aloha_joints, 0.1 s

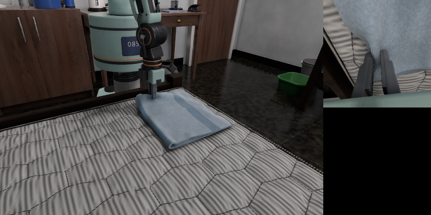R joints 23 62 13 107 -43 16 -65, 509 -100 573, 0 1 -100, 100 0 0, 10. Torso joints 29. Camera 1078 -413 914, -74 46 -50, 52 86 2
[0.400, 1.074, 0.229, 1.872, -0.744, 0.287, -1.135, 0.13, 0.029]

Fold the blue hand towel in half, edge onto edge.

[0.401, 1.073, 0.230, 1.872, -0.744, 0.288, -1.136, 0.07, 0.029]
